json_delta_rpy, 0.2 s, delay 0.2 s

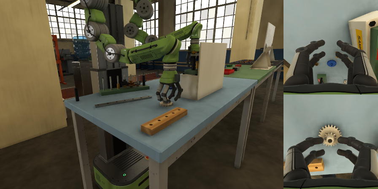R 498 -93 882, 0 0 -100, 10 100 0, 32, tips 19 -24 130, 18 24 131, -18 24 131, -18 -24 131. L 365 397 1005, 0 0 -100, 92 -38 0, 30, tips 18 23 147, 18 -23 147, -18 -23 147, -18 23 147. Base. Camera 903 -686 1118, -68 68 -27, 71 70 -3

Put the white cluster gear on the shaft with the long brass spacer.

{"right": {"grip": 0.18, "thumb": {"thumb_x": 0.0, "thumb_y": 5.1, "thumb_z": 0.0}, "index": {"index_x": 0.0, "index_y": -4.8, "index_z": 0.5}, "middle": {"middle_x": 0.0, "middle_y": -5.1, "middle_z": 0.1}, "ring": {"ring_x": 0.0, "ring_y": 5.1, "ring_z": 0.1}}}
